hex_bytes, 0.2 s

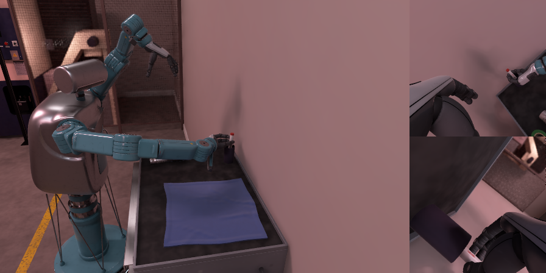R 120 557 1090, 90 12 43, -44 6 90, 12, tips 15 31 124, 21 58 125, 4 58 125. L -185 277 1179, 0 100 0, -98 0 -18, 96, tips 15 12 123, 21 -106 124, 4 -106 125. Camera 662, 0 44 90, 100 -1 0

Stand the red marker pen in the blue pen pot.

80A7FF802800800800FFF7FF7F080380280D806800800800800800800800800800000800800800800800800800800800
